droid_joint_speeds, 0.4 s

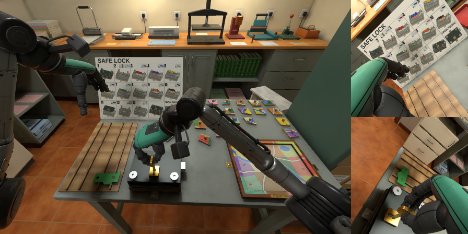R joints 54 13 -53 107 64 -86 -19, 374 109 933, 0 0 -100, -3 100 0, 2, tips 15 38 124, 23 55 126, 6 56 125, -10 42 56, -22 42 51. L joints 43 37 -1 123 41 -115 22, 474 285 1067, 0 0 -100, -100 0 0, 96, tips 15 12 123, 21 -106 124, 4 -106 125, -13 -107 122, -28 -104 102. Torso joints 245. Base. Head 6 34. Camera 142 10 1305, 75 9 -66, 11 -99 -1

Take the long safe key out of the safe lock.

[0.02, -0.01, 0.01, 0.01, 0.01, -0.02, 0.02, 1.00, 0.000, 0.000, 0.000, 0.000, 0.000, 0.000, 0.000, 0.000, 0.000, 0.000, 0.000, 0.000, 0.000, 0.000, 0.000, 0.00, 0.00, 0.00, 0.00, 0.00, 0.00, 0.00, 0.00, 0.000, 0.000, 0.000, 0.000, 0.000, 0.000, 0.000, 0.000, 0.000, 0.000, 0.000, 0.000, 0.000, 0.000, 0.000, 0.000, 0.000, 0.000, 0.000, 0.00, 0.00]
